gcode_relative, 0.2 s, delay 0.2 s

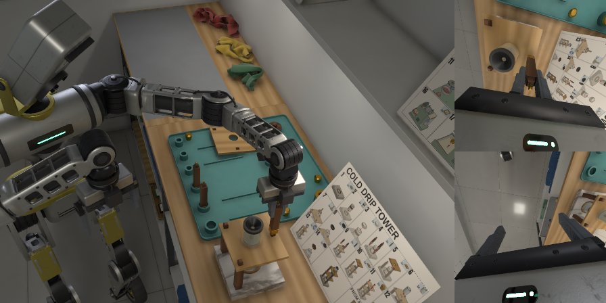R 403 4 361, 0 0 -100, 0 100 0, 110. L 566 382 252, 0 1 -100, 37 93 1, 19. Base. Camera 1059 -234 1205, -54 48 -69, 63 77 4

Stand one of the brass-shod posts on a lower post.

T2 G91 G1 X0.2 Y-0.4 Z-3.9 A0.0 B0.0 C0.0 S0.0
